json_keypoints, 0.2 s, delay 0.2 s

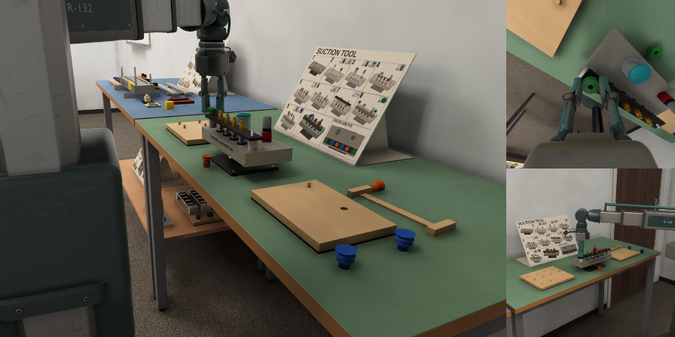R 527 -444 923, 0 -1 -100, -71 -71 0, 28. Base. Camera -490 -168 1109, 89 -34 -32, -35 -94 2
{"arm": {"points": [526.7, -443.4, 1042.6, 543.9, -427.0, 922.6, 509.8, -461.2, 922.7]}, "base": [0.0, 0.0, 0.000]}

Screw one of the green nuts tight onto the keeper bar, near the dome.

{"arm": {"points": [526.1, -442.6, 1040.5, 544.8, -446.1, 920.6, 508.3, -439.4, 920.5]}}
